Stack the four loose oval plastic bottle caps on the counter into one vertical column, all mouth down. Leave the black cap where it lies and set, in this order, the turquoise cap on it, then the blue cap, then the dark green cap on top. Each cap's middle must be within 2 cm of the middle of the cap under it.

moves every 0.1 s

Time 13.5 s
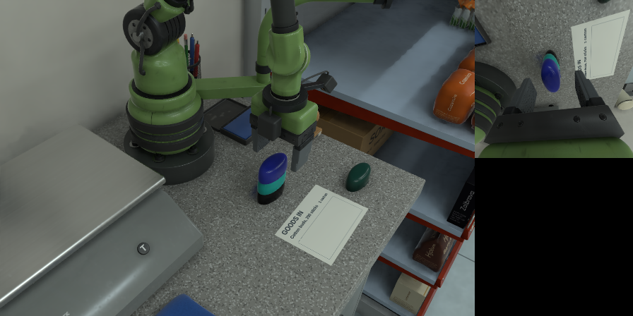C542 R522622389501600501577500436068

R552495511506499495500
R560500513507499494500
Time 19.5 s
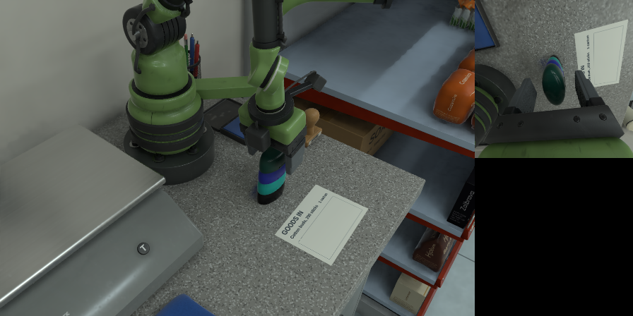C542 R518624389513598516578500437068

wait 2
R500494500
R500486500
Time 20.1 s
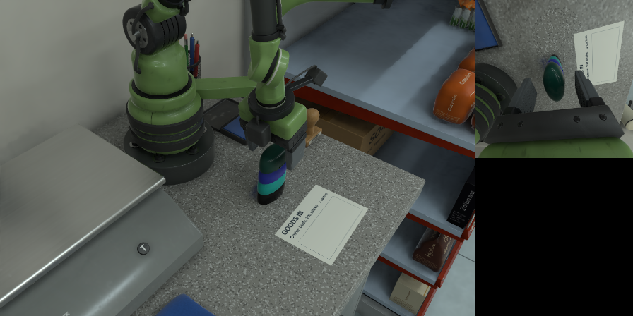C542 R518621389513598516578500437068

R500454500
R499454500
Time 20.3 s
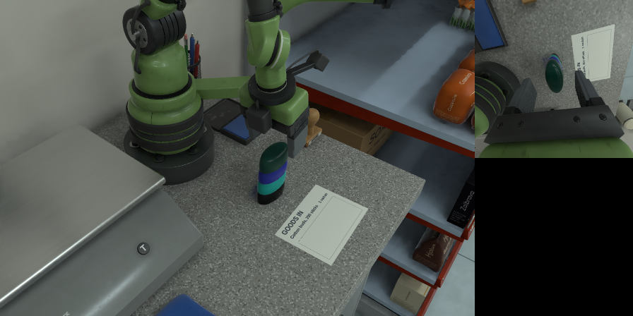C542 R519613389514598516578499437068

R499462500
R499472500500500501500
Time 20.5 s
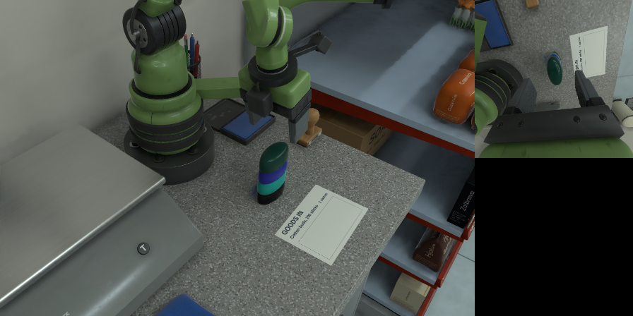C542 R518606389514598516578499437068

R500484500
hold
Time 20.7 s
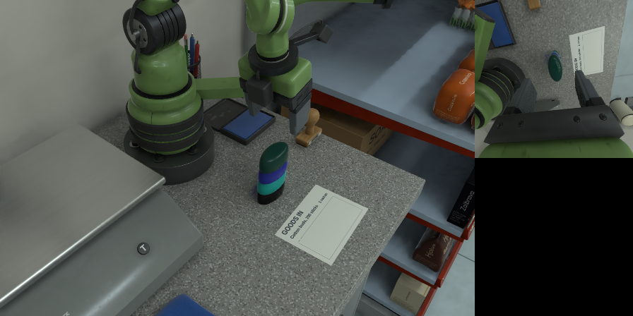C542 R518602389513598516578500437068

hold
hold
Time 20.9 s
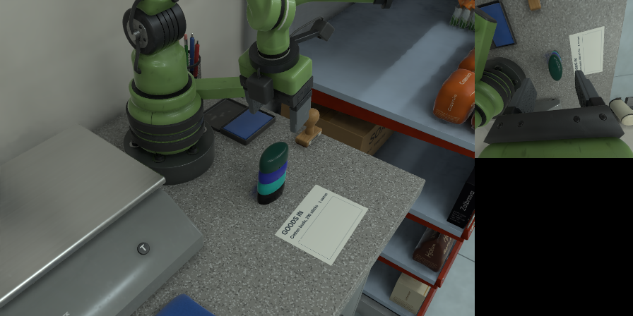C542 R518602389513598516578500437068

hold
hold
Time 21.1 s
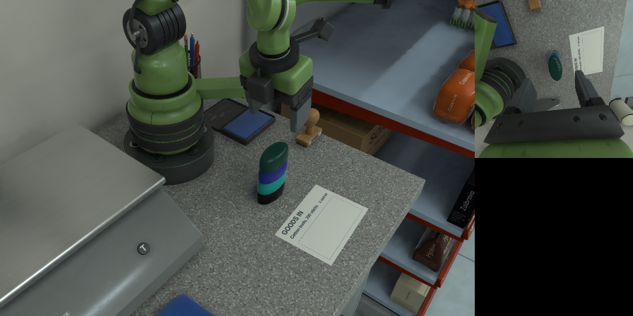C542 R518602389513598516578500437068

hold
hold
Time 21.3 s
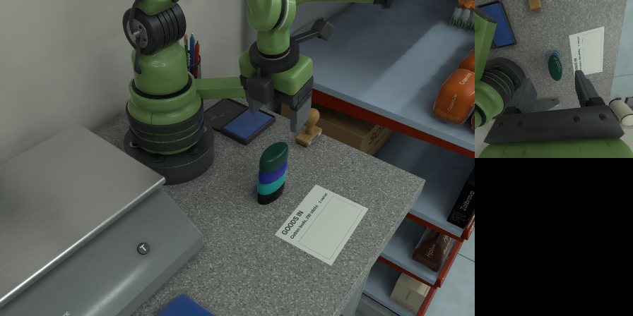C542 R518602389513598516578500437068

hold
hold
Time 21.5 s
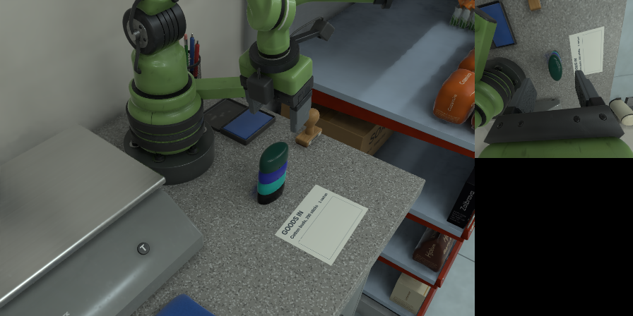C542 R518602389513598516578500437068

hold
hold
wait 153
done
